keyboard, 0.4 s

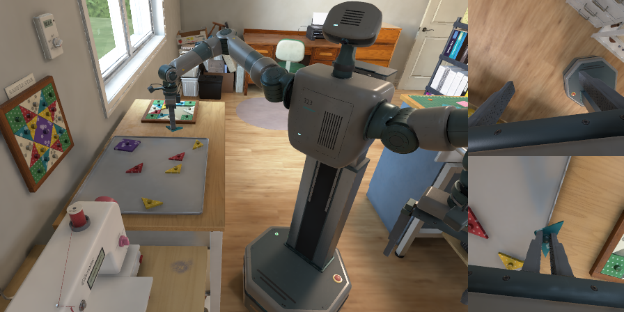R -271 674 1247, 1 100 0, -19 0 98, 14. L 396 476 331, 0 100 0, -70 0 71, 128. Base. Camera 1594, 3 56 83, 100 -5 0

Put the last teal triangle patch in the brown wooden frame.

R> d7 w95 e13 x7
